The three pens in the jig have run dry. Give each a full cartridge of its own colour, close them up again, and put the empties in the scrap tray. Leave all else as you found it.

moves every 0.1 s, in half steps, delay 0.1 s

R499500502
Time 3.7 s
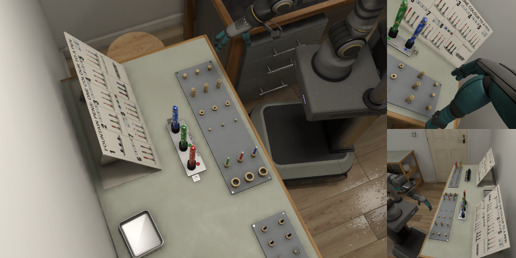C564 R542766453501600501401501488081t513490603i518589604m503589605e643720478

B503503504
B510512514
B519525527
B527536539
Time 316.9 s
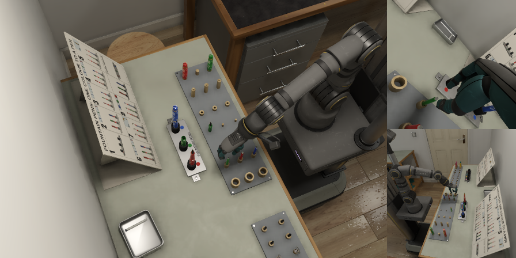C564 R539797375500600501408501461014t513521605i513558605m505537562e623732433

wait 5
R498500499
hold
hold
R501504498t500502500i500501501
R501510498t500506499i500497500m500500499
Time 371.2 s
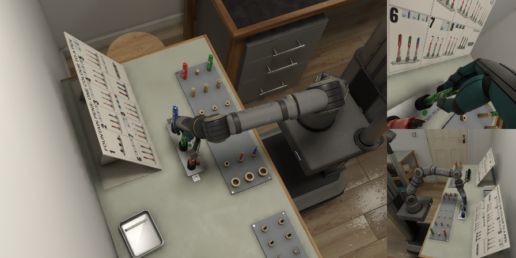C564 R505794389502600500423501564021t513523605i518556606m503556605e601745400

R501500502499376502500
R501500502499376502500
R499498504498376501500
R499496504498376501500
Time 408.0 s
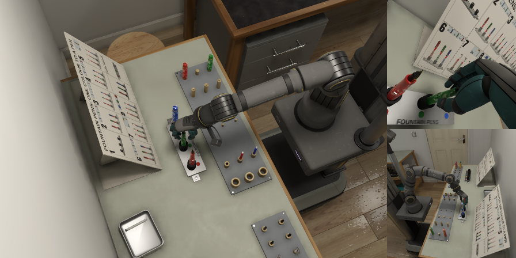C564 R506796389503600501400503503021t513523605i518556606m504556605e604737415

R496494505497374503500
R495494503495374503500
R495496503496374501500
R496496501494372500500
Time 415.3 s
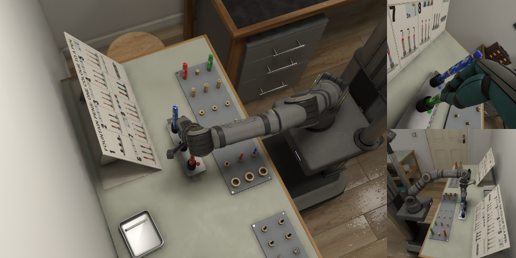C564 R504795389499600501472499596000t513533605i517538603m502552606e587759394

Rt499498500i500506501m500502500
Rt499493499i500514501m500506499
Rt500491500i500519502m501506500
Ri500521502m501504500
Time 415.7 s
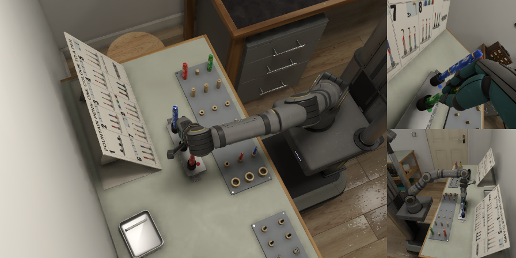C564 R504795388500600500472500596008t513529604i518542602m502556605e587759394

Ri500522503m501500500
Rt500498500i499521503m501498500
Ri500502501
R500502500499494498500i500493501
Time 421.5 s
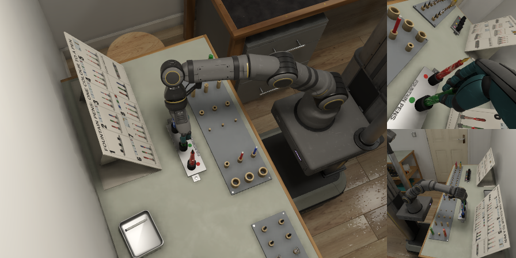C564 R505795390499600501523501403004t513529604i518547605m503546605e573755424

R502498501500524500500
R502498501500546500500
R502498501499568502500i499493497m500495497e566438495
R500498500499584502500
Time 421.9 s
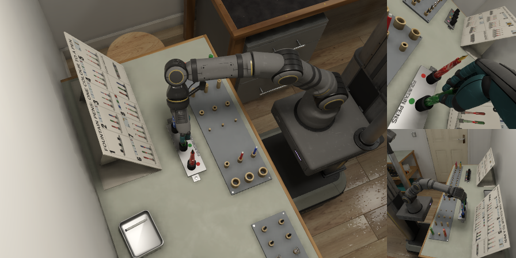C564 R505795390500600501508501400004t513530604i518546605m503547605e576752425

R500496500499592502500t501510497i499495498m500495498
R500496500500594500500t502512496
R500498500500594500500t503510497i499497499m501495498
R500498500500594500500t505510497i499496499
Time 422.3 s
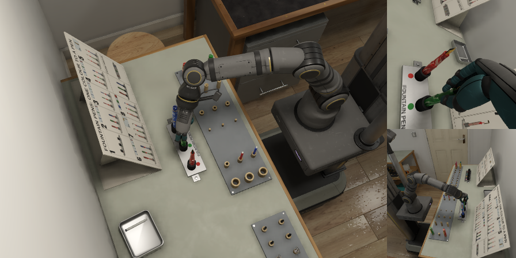C564 R505795390500600501460501408004t510530604i518546604m503547605e588742424

R500498500499594502500t505511497m501494497
R500498500499594502500t504510497i500497499
R499498502499594502500m500492496
R499498502500594500500t500509497i500498499m500490495
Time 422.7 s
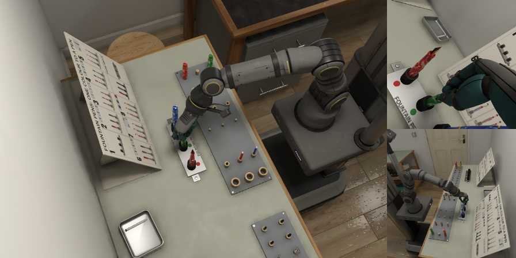C564 R506795390501600501420501440002t515532604i517544604m503549606e599737423

R498498501500594500500t500509497i500497499m501489495
R497498503500596500500t499509497m501488495
R497498503501596502500m501487494
R499498504501582502500
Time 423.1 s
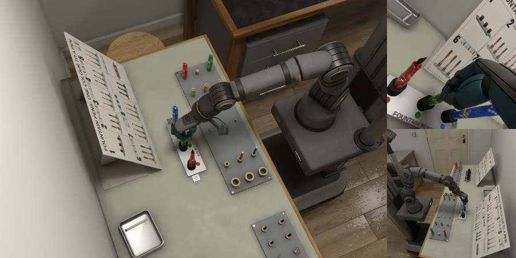C564 R506795389502600500401502486000t515534603i518542603m503550606e604736420

R499498504501564502500
R501498504502548501500t498508497m502487493
R501498504502538499500i500501500e498512466
R499498502500498500500m502488494
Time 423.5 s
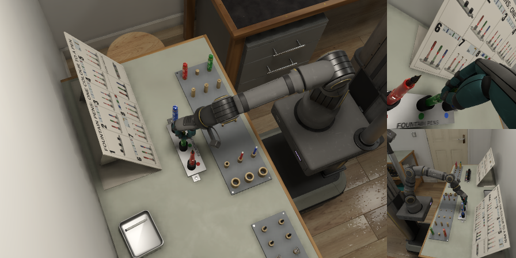C564 R505795389501600500402501521000t514534603i518540603m503550606e604737414

Rm501488495
hold
Ri500502501m501487494
Rm501486493
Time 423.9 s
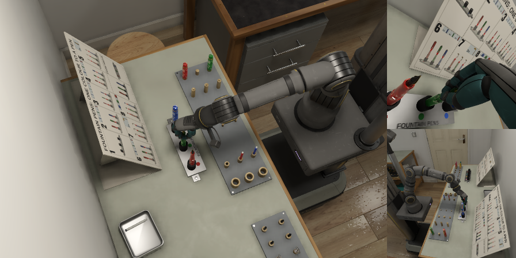C564 R505795389500600500402500518000t514534603i518541603m503550606e605737413

Rt499507497m501488494
R501502504t499503499i500501500m500495498
R501506504t500499500m499500500
R498508506m499501500
R498510508500498500500t500498500i500503500m500501500
R498510508500486500500t500498500i500504501m500502500
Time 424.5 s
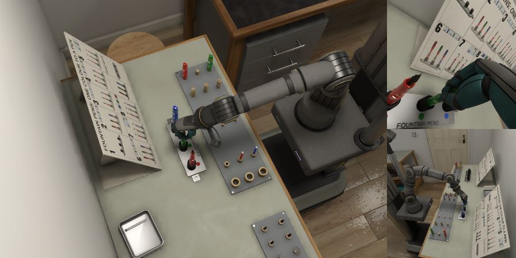C564 R505795389500600500401500517001t514532604i518541602m503552607e605737413

R498508506501468498500t500495500i500507501m500505499
R500506506501440498500t499492500i500514503m500506499
R500504508501414498500i500518504m500503499
R500500508500396500500t499495501i500517503
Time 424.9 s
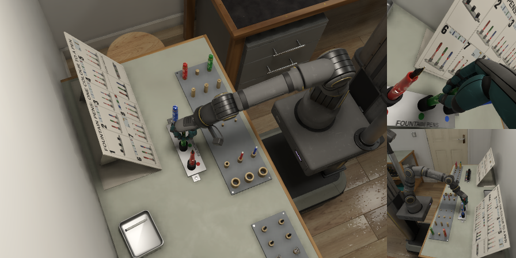C564 R505797389501600500400501503011t514528604i518546603m503556606e605737416

R501496504499386502500i500506501m500499500
R499496502499382504500i500498500
R499496502497382503500
R498498501497394503500
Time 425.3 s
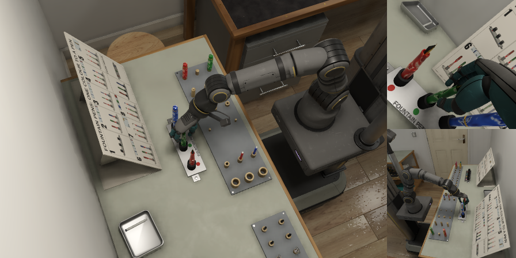C564 R506797390501600502414502448023t513522605i518559606m503557606e601736423

R499498502495414503500
R499498502496442501500
R499498502498468501500
hold
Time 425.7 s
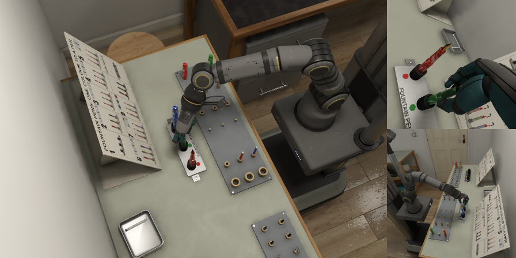C564 R505797390499600501450500414021t513522605i518556605m503557606e593739425

R500500500
hold
hold
Rt500502500i500498500m500497500
Rt500506500i500495500m500494500
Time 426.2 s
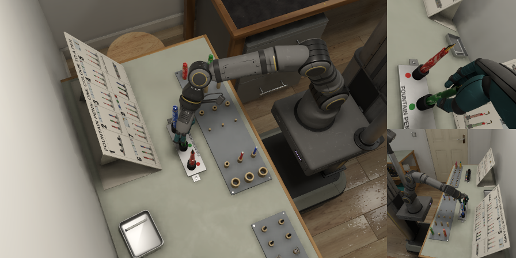C564 R505797390499600500455500411021t513522605i518556605m503557606e592740425

Ri500494500m500494500
Rt500505500i500494500m500494500
Rt500505500i500494500m500494500
Rt499505500i500494500m500499499
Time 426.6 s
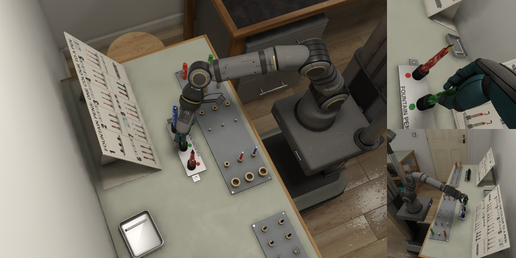C564 R505797390499600500455500411010t513528605i518551606m503551606e592740425

Rt499503500i500498500m501497499
Rt500507498i500495498m501495498
Rt501513495i499491496m501493497
Rt501514495m500492497
Rt501513495
hold
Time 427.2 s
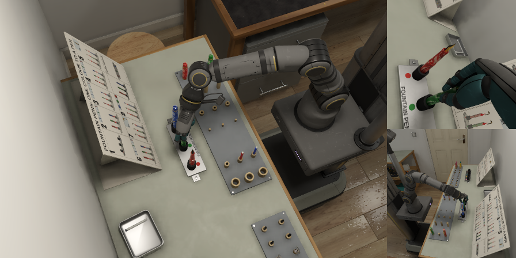C564 R505797390499600500455500411004t513531605i518547605m503549606e592740425

hold
R499498502500510500500t501515494i499490496m501492496
R498498499500518500500t502519492i499488495m501491496
R498498499500528500500m501491495
R498498499500530500500t502522490i499486494m501490495
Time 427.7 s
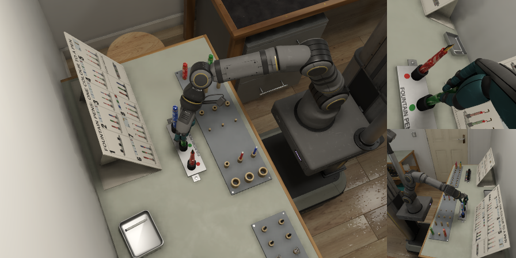C564 R506797390499600500450500413003t514532604i517547605m503549606e592740425

R499498502498532499500t501524488i499485493m501488494
R499498504498532499500t501526487i500484492
R496498505500532500500t500521488i501485492
R498498508500534500500t498516491i501484492
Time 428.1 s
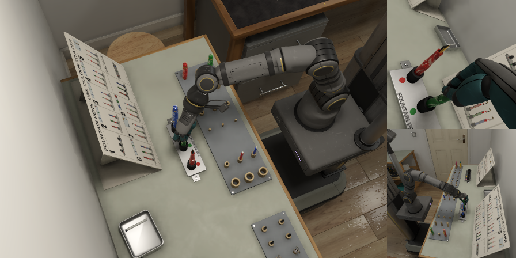C564 R506797389499600500436499423000t518542601i516544604m502547605e596738424

R498498506500534500500m502489495
R498498506500534500500t498516491
R498498508501532498500
R498500508501530498500m501488494
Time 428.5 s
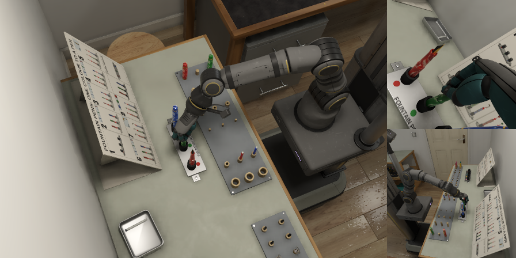C564 R505797389499600500424499435000t519542601i517544604m503547606e599737424

R500500508500524500500
R500500508500514500500
R500500508i499483492
hold
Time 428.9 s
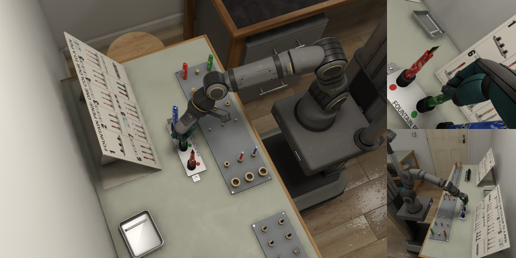C564 R505797389499600500417500444000t519543601i517544604m502547606e601736423

hold
Rt497517490
Ri498483491m502489494
hold
hold
R499498502500500500500
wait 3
R499498502
hold
hold
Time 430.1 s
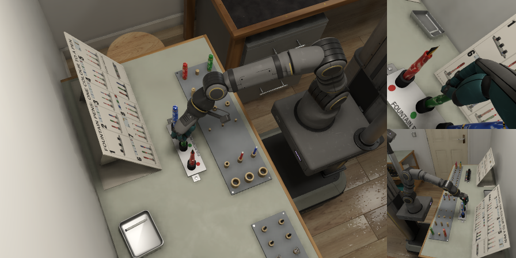C564 R505797389499600500417499445000t520542601i518544605m503545605e600736423

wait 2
Rt497514492i498485492m501493496
Rt495501498i499496497m501500498
Rt494486503i500508500m500509500
Rt493481504i500512501m500511501
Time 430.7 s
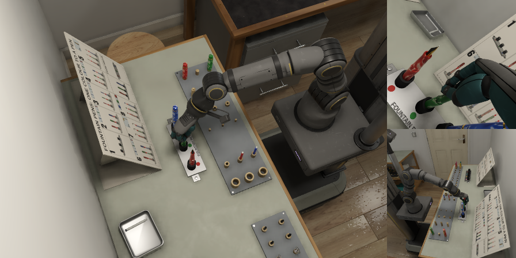C564 R505797389499600500417500445000t519541600i518545604m503546604e600736423

Rt494482504i500510501m500511501
Rt494484503m501505501
R499500502t496490501
Rt499498500
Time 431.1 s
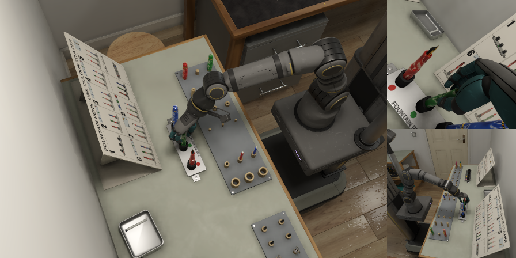C564 R505797389499600500417500445022t513522605i518556605m503557605e600736423

hold
Rt501503500
R499500504500496500500
R500500508500486500500
R501500511500478500500
R499500510500472500500
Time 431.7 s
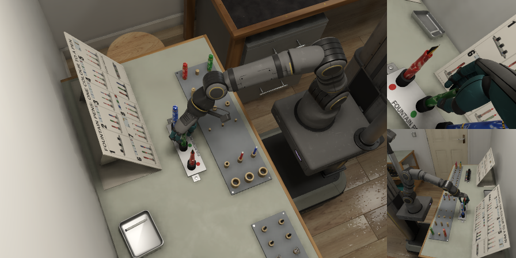C564 R505797390499600500418500443021t513522605i518556605m504557606e600736423

R500500508500468500500
R498500506500468500500
R497500503500472500500
hold
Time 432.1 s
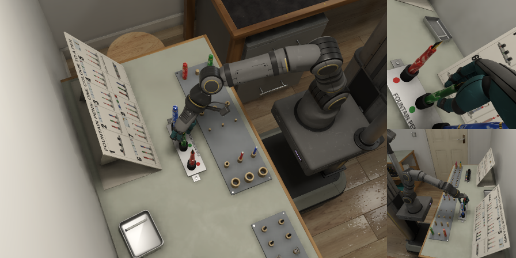C564 R505797391499600500428500431021t513523605i518556605m504557606e598737424

hold
hold
hold
hold
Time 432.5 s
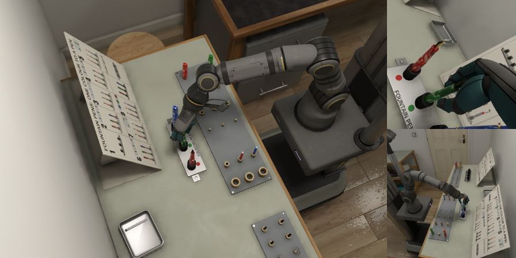C564 R505797391499600500434500425021t513523605i518556605m504557606e596738425

R499500498t500506500i500495500m500494500
R499500496
Rt500506500i500495500m500494500
Rt500506500i500495500m500494500
Rt500506500i500495500m500494500
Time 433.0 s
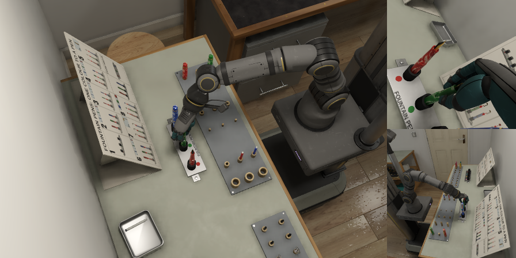C564 R505797391499600500433500425010t513528605i518551606m504550606e596738424

Rt500500499i500500499m500494499
Rt500506498i500496499m500498499
Rt501514495i499491497m500497498
Rt502519493i499488496m500496497
Rt502521492i499486495m500494497
R500500500500502500500
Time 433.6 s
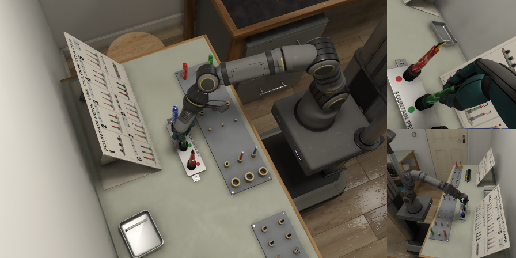C564 R505797391499600500433500425005t513530605i518550606m504546605e596738424

R500500500500510500500
R498500499500518500500t503521492i498486494
R498502499500526500500t503521491
R498502501500530500500t503523490i498485493
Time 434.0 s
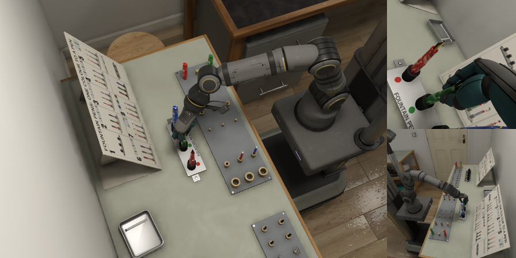C564 R505797390499600500429500429004t512531605i518549606m503545605e597737424

R499500502500532500500t504524489i499484493m501494497
R499500504500532500500t505527487i500482492m501493496
R499500504501532498500t505525489i500483493
R499500504501532498500t505520492i502486494m500495497
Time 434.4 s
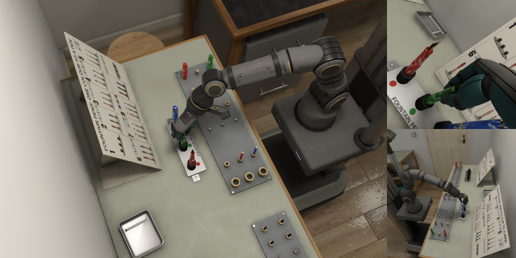C564 R505797390499600500418500442004t511531605i514550605m504546605e600736424

R499500504500532500500t505523490i503483493m500494497
R499500502500530500500t506525489i501482492m500493497
R500500500500522500500t505520492i499484494m500498500
Rm500499500
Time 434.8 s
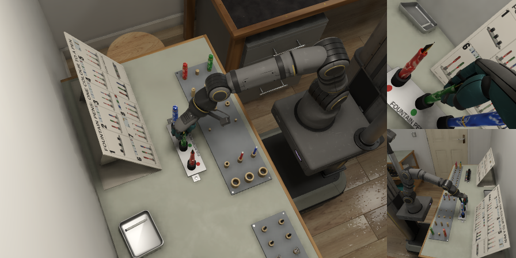C564 R505797391500600501410500457002t511532604i514550605m504543604e602736423

Rm500501500
Rt505519492i502483493
hold
Rt505520492i500482493m500499500
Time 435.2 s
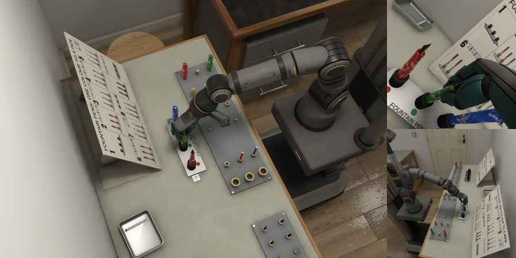C564 R505797391500600501408500460002t511532604i518551606m504543604e602736423

Ri497484493m500497498
Rt505522490i496482492m500496498
Rt506524489i497480491m500496498
Rt506518493i501483493m500499500
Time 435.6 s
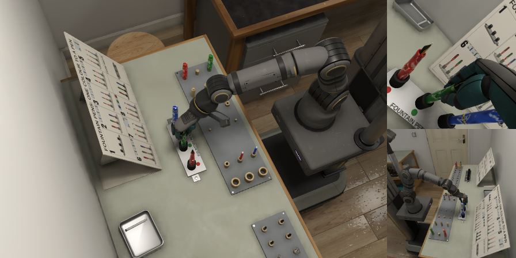C564 R505797391500600501408500460001t510532604i514551606m503541603e602736423

R498500499500502500500t506520491i502481492
R499500498500510500500t506524489i498480491m500499499
R501500498500520500500t507527486i498478489m501497498
R501500496500526500500t507530484i496477488
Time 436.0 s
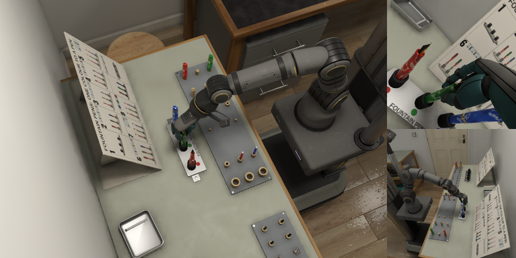C564 R505797391500600501407500463000t511533604i520550606m503539602e602736423

R499500496500530500500i497476488
R499500498500532500500t509529484m500497498
R499500498500532500500
R499500498500532500500
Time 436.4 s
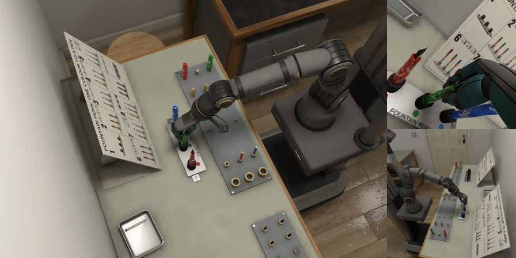C564 R505797391500600500402500478000t510533604i518550606m504539602e604736421

R499500498500530500500
R499500498500522500500
R499500498500514500500
Rt512528485
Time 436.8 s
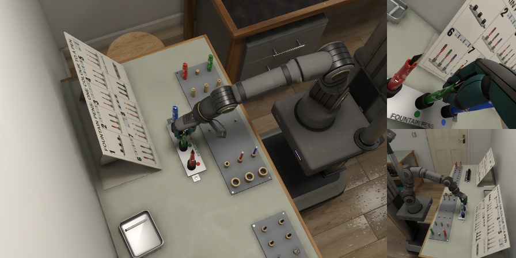C564 R505797391500600500400500492000t509534603i518550606m504539602e604736419

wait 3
R498500499
hold
hold
Rt514528485i498475487
Rt512524488i498478490m500497499
Rt505511497i499491497m500499500
Rt499500500i500501500m500501500
Rt500499500i500501500
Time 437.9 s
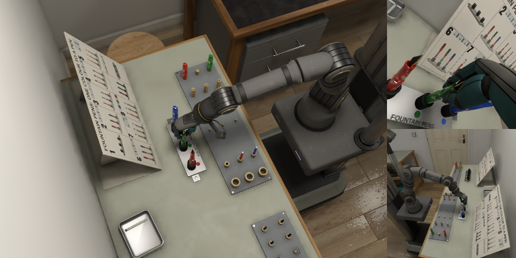C564 R505797391500600500400500494000t509533604i518550606m504539602e604736419

Rt501499500i500502500m500502500
Rt501499499i500502499m500503500
Rt501496500i500504500m500507501
Rt503488500i500509500m500517503
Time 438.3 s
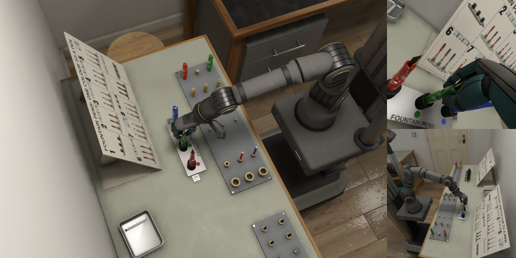C564 R505797391500600500400500494004t508531604i519553605m504541601e604736419

Rt504483500i499513500m500522503
Rt503487500i499509499m499524501
Ri499503500m499510501
Rt501498501m499502501
